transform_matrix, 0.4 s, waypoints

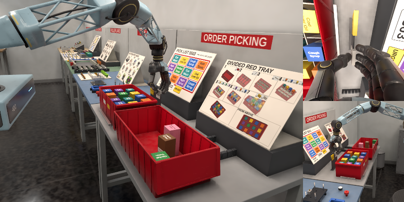R 791 501 153, 7 1 -100, 99 15 7, 8, tips 0 -17 175, 30 14 178, 0 15 178, -30 14 178. Base. Camera 380 -726 508, 27 91 -31, 96 -28 2
matrix: -0.151 0.986 0.070 0.791 0.989 0.151 0.012 0.501 0.001 0.071 -0.997 0.153; gripper: 0.008; thumb: 0.000 -0.017 0.175; index: 0.030 0.014 0.178; middle: 0.000 0.015 0.178; ring: -0.030 0.014 0.178
base: 0.000 0.000 0.000

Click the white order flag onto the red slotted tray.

matrix: -0.151 0.986 0.070 0.791 0.989 0.150 0.012 0.500 0.001 0.071 -0.997 0.179; gripper: 0.000; thumb: 0.000 -0.012 0.174; index: 0.030 0.012 0.177; middle: 0.000 0.012 0.178; ring: -0.030 0.012 0.177
